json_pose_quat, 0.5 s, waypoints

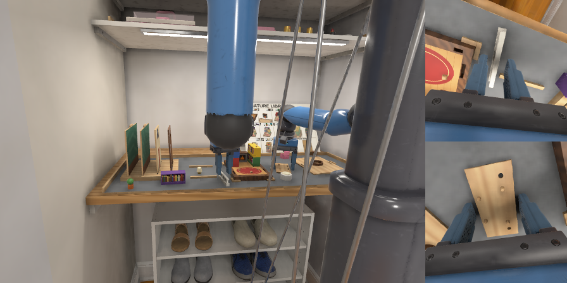R 468 -119 22, 0 0 -100, 36 93 0, 68. L 365 161 49, 0 0 -100, -14 99 0, 28. Base. Camera -384 322 328, 96 -15 -22, -15 -99 2
{"right": {"position": [0.468, -0.119, 0.022], "rotation": [0.002, -0.181, -0.983, 0.002], "gripper": 0.068}, "left": {"position": [0.365, 0.161, 0.049], "rotation": [0.001, -0.072, 0.997, 0.001], "gripper": 0.028}, "base": [0.000, 0.000, 0.000]}

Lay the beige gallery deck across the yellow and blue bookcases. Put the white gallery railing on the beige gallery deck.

{"right": {"position": [0.468, -0.118, 0.020], "rotation": [0.001, -0.181, -0.983, -0.003], "gripper": 0.071}, "left": {"position": [0.368, 0.161, 0.024], "rotation": [0.002, -0.072, 0.997, 0.001], "gripper": 0.024}}
